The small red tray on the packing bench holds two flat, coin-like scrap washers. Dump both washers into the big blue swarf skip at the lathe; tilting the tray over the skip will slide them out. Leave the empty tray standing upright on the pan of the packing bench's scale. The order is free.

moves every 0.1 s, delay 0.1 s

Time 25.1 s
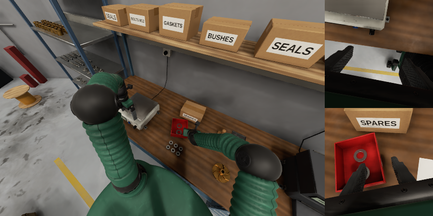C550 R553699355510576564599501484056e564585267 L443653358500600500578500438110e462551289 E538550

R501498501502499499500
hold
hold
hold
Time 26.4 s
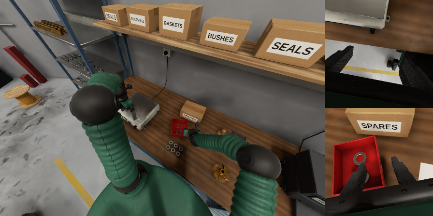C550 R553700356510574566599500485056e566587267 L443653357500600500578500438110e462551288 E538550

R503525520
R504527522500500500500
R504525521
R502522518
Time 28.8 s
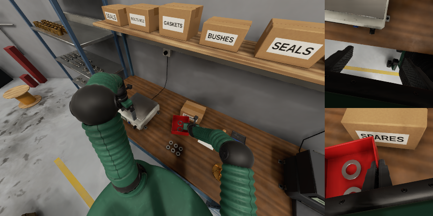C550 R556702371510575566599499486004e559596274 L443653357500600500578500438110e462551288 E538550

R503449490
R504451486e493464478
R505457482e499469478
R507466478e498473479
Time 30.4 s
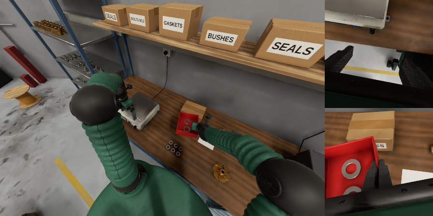C550 R563672349517574565597501474004e558566251 L443653357500600500578500438110e462551288 E538550

R517494450499515500500
R517494450499516500500
R517494452500516501500
R516495457500514501500
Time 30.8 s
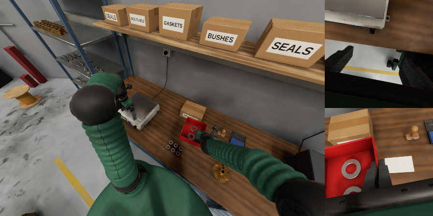C550 R570669330531574560589501454004e556558242 L443653357500600500578500438110e462551289 E538550

R514496462500512501500
R511496468500510500500
R509496475500508500500
R505497485
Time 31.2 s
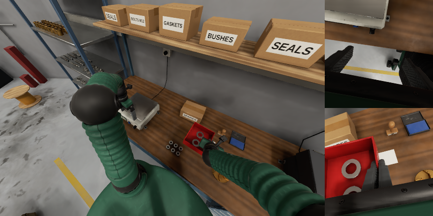C550 R575668316540574555580501441004e554554234 L443653357500600500578500438110e462551289 E538550

R502498493500502501500
hold
hold
hold
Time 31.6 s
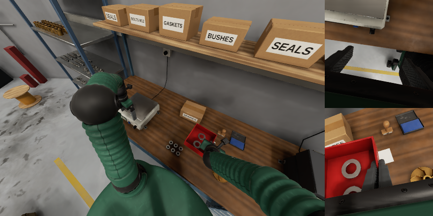C550 R576668314541574553579501438004e553553232 L443653357500600500578500438110e462551289 E538550

E495500
E480500
E457500
E430499
E404499
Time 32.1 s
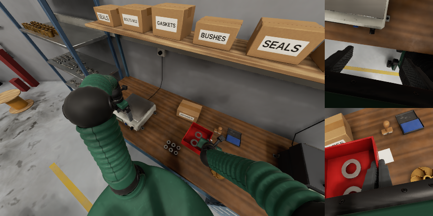C550 R570668319537574556583501444004e553553236 L434653353500600500583500444110e458551286 E534550

E380498
E360498
E345498
E334498
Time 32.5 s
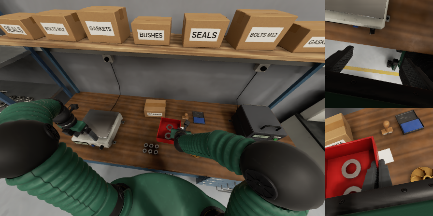C549 R520668341507574567599501489004e543553260 L384653308500600500599500489110e436551260 E507550

E329498
E329499
E335499
E346499
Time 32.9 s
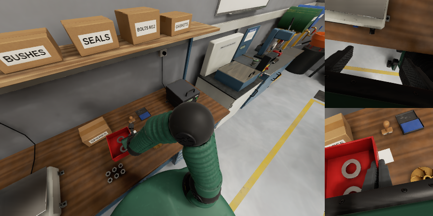C549 R439668325460574554581501559004e511554281 L361653209500600500581500559110e432551209 E464549

E362498
E382498
E406499
E433499
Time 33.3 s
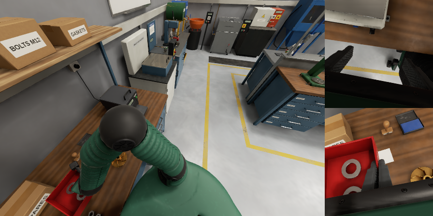C548 R394669270436574519530501595004e478554277 L400653130500600500530500595110e457551172 E428549

E462500
hold
hold
hold
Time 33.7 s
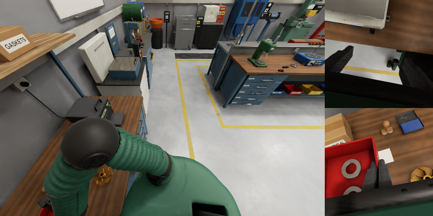C548 R387669245433574504507501600004e467554271 L425653110500600500508500600110e471551164 E415549

hold
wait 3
B500498498
B499494495
B498489491
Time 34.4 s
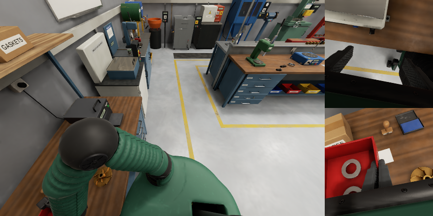C548 R387669245433574504507501600004e467554271 L426654110500600500507500600110e472551164 E414549

B497485488
B497480484
B496476480
B495472477
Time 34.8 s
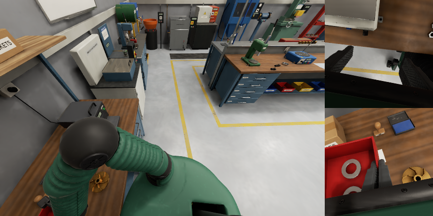C548 R387669246433574504507501600004e467554273 L426654111500600500507500600110e472551166 E414549

B494469474
B493465470
B492461467
B491457464
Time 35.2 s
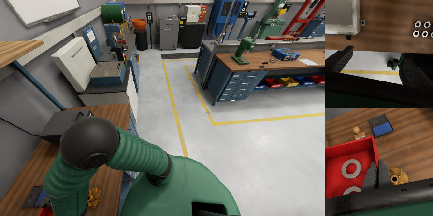C548 R387669246433574504507501600004e468554272 L426654111500600500507500600110e472551166 E414549

B491454461
B490450458
B489447455
B488444453
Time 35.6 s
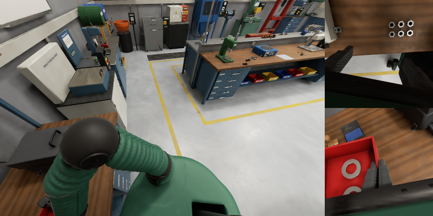C548 R387669246433574504507501600004e468554273 L426654111500600500507500600110e472551166 E414549

B488442451
B487439449
B486437447
B486435445
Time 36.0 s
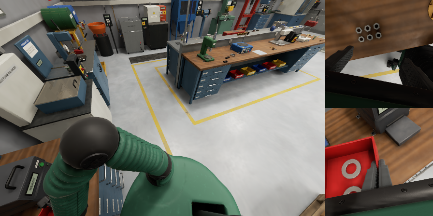C548 R387669245433574504507501600004e468554272 L426653110500600500507500600110e472551165 E414549

B486434443
B485432442
B485430441
B484429440
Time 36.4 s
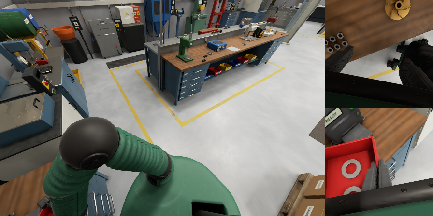C548 R387669245433574504507501600004e468554272 L426653110500600500507500600110e473551165 E414549

B484428440
B484428439
B484428439
B484428439
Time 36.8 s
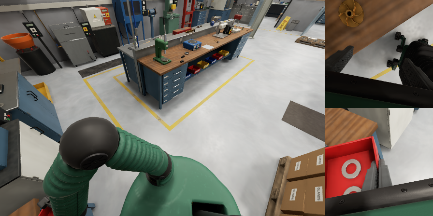C548 R387669245433574504507501600004e468554271 L426653110500600500507500600110e472551164 E414549

B484428439
B484428439
B484429440
B485430441
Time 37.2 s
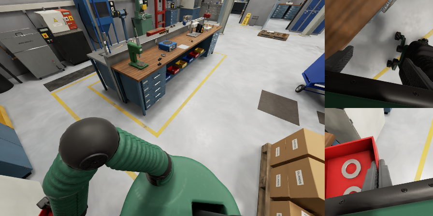C548 R387669244433574504507501600004e468554271 L426653110500600500507500600110e472551164 E414549

B485432442
B485433444
B486435445
B487437447
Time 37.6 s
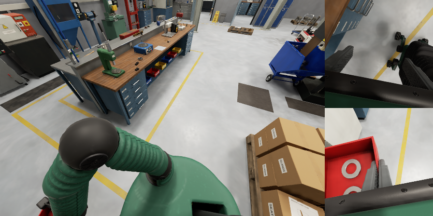C548 R387669244433574504507501600004e468554270 L426653109500600500507500600110e472551163 E414549

B487439449
B487442451
B488445453
B489447455
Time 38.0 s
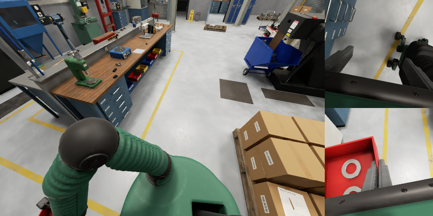C548 R387669244433574504507501600004e468554270 L426653109500600500507500600110e472551163 E414549

B490450458
B491453461
B491457464
B492461467
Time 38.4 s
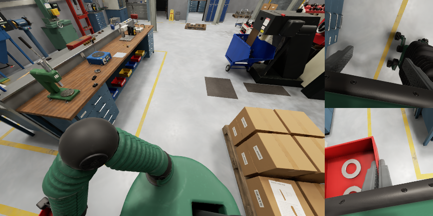C548 R387669244433574504507501600004e467554270 L426653109500600500507500600110e472551163 E414549

B493465470
B494468473
B495472476
B496476480
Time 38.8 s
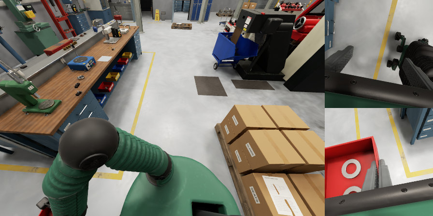C548 R387669244433574504507501600004e467554270 L426653109500600500507500600110e471551163 E414549

B496480484
B497485487
B498490491
B499494495
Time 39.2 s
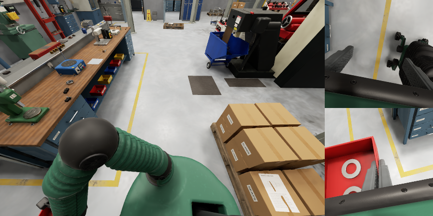C548 R387669244433574504507501600004e467554269 L426653109500600500507500600110e471551162 E414549

hold
hold
hold
hold
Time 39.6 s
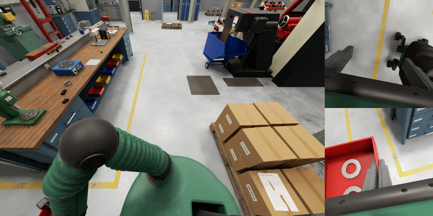C548 R387669244433574504507501600004e467554270 L426653109500600500507500600110e471551163 E414549

hold
hold
hold
E507499
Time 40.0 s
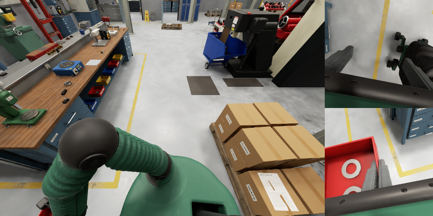C548 R387669244433574504507501600004e467554271 L426653109500600500507500600110e471551164 E414549

E527497
E555494
E587491
E615489
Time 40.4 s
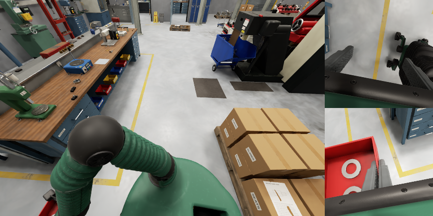C548 R389669255434574510516501599004e471554274 L415654117500600500517500599110e465552167 E420548

E637486
E651485
E657484
E654485
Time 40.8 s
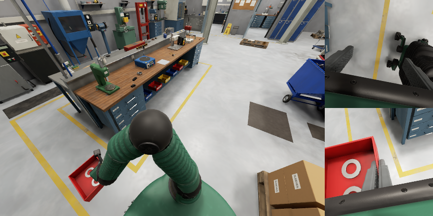C544 R420670309449574544566501575004e499555282 L369655178500600500566500575110e438553194 E452545

E641486
E620488
E592491
E559494
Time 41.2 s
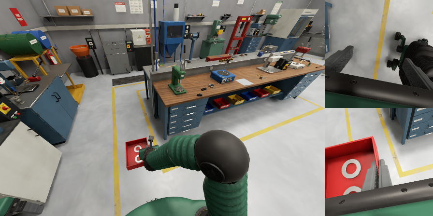C541 R484671341485574565598501521004e531556271 L365656266500600500598500521110e430554237 E488541

hold
hold
hold
hold
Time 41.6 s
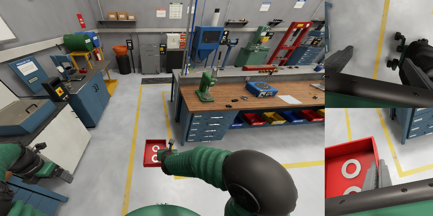C540 R507672342499574567600501501004e539557264 L375657292500600500600500500110e433555251 E500540

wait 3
B500499499
B502497498
B504494497
B505491495
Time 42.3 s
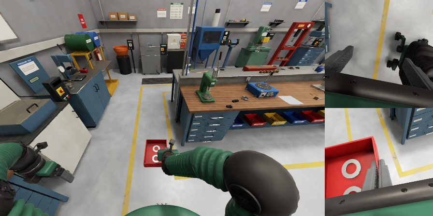C540 R507672342499574567600501501004e540557264 L376657293500600500600500500110e434555252 E500540

B506488493
B508485492
B510482490
B512479488
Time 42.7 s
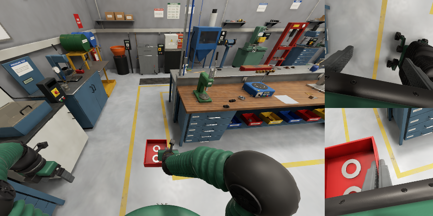C540 R508672342499574567600501501004e541557264 L376657293500600500600500500110e435554251 E500540

B513477486
B515474485
B516471483
B518468482
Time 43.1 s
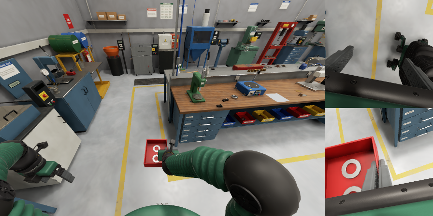C540 R508672342499574567600501501004e540557264 L376657293500600500600500500110e434554251 E500540

B519465480
B520463478
B521460477
B523458476
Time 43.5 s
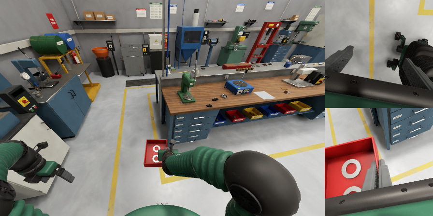C540 R508672342499574567600501501004e541557263 L376657293500600500600500500110e435554251 E500540

B524456475
B525454474
B527451472
B528449471
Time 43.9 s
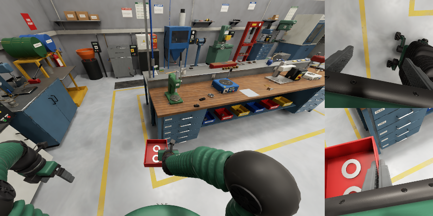C540 R508672342499574567600501501004e541557263 L376657293500600500600500500110e434554251 E500540

B528447470
B529446469
B530444468
B531442467
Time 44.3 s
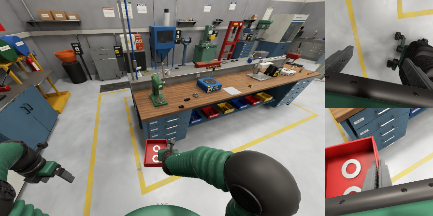C540 R508672342499574567600501501004e540557263 L376657293500600500600500500110e434554251 E500540

B531441466
B532440465
B533438465
B534437465
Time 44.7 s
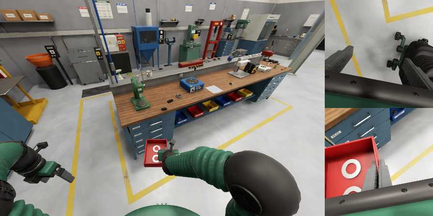C540 R508672342499574567600501501004e540557263 L376657293500600500600500500110e434554251 E500540

B534436464
B534435463
B534434462
B534434462
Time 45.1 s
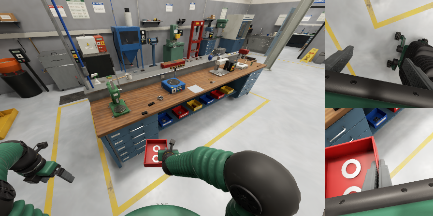C540 R508672341499574567600501501004e540557263 L376657293500600500600500500110e434554250 E500540

B535434462
B535434462
B535434462
B535433463
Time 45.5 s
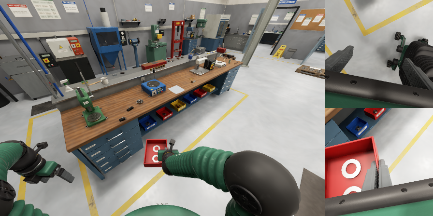C540 R508672341499574567600501501004e540557263 L376657293500600500600500500110e434554251 E500540

B535433463
B535434462
B535435462
B535435463
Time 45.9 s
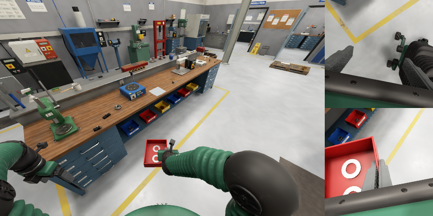C540 R507672341499574567600501501004e540557263 L376657293500600500600500500110e434554251 E500540

B534435464
B533436464
B533438464
B533439465
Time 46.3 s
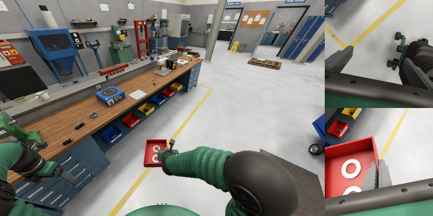C540 R507672341499574567600501501004e540557263 L376657292500600500600500500110e434554250 E500540

B532440466
B531441466
B530443467
B530444468
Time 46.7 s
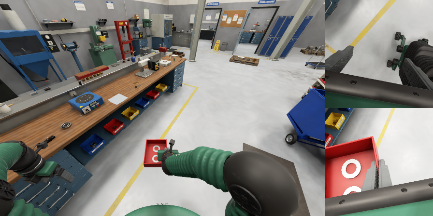C540 R507672341499574567600501501004e539557263 L376657292500600500600500500110e433555251 E500540

B529446469
B528448471
B527450472
B526452472
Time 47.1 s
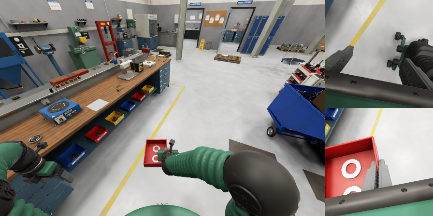C540 R507672341499574567600501501004e539557263 L375656292500600500600500500110e433555251 E500540

B524455473
B523457475
B522459477
B521461478
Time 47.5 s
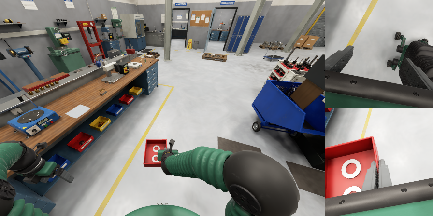C540 R507672341499574567600501501004e539557263 L375657292500600500600500500110e432555251 E500540

B520464479
B519466481
B517469482
B516472484
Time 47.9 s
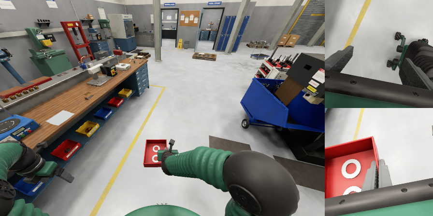C540 R507672341499574567600501501004e539557263 L375656293500600500600500500110e432555251 E500540

B514475485
B512477487
B511480489
B510483490
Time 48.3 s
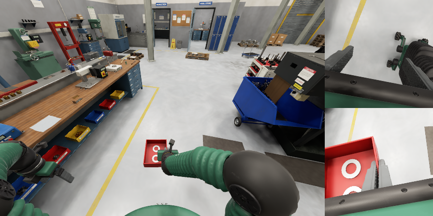C540 R507672341499574567600501501004e538557263 L375656292500600500600500500110e432555251 E500540

B508486492
B506489494
B504492495
B503495497
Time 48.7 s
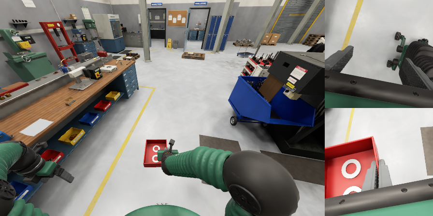C540 R507672341499574567600501501004e538557263 L375656292500600500600500500110e432555251 E500540

hold
B502500499
B505501498
B508501497
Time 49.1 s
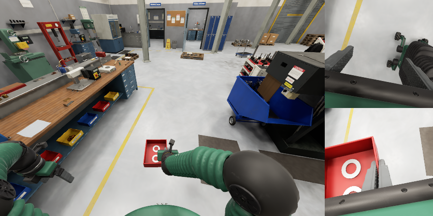C540 R507672342499574567600501501004e538557264 L375656293500600500600500500110e432555251 E500540

B512501496
B516501494
B520502493
B524502492
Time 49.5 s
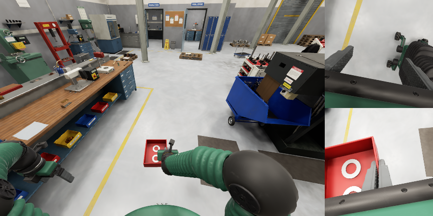C540 R507672342499574567600501501004e539557264 L375657293500600500600500500110e433555252 E500540

B528503490
B531503489
B534503488
B538503486
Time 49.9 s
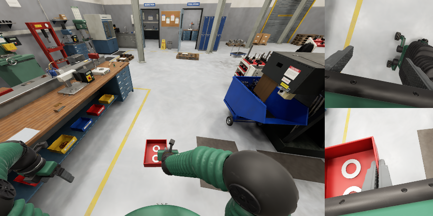C540 R507672342499574567600501501004e539557264 L375657293500600500600500500110e433555252 E500540

B541504485
B544504484
B547504483
B550504482
